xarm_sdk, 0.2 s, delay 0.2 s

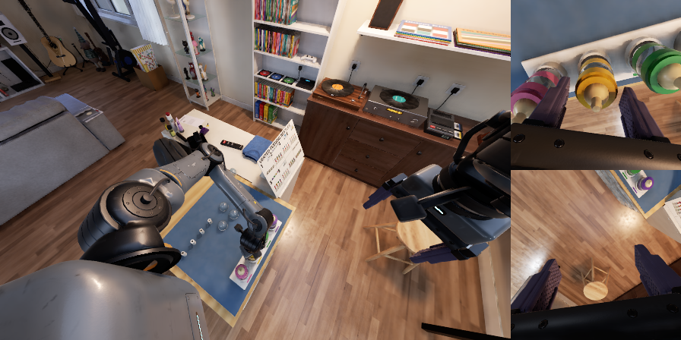R 461 47 1424, 0 0 -100, 0 100 0, 94. L 244 207 902, 0 0 -100, 99 12 0, 64. Base. Camera 191 66 1735, 25 53 -81, 91 -42 0
right.set_servo_cartesian([460.8, 47.2, 1424.3, -180.0, 0.0, -180.0])
right.set_gripper_position(850)
left.set_servo_cartesian([244.5, 207.2, 902.2, 180.0, 0.0, 97.0])
left.set_gripper_position(579)
base.move(0.0, 0.0, 0.0)

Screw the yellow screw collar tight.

left.set_servo_cartesian([244.5, 207.2, 899.3, 180.0, 0.0, 97.0])
left.set_gripper_position(344)
base.move(0.1, 0.0, 0.0)
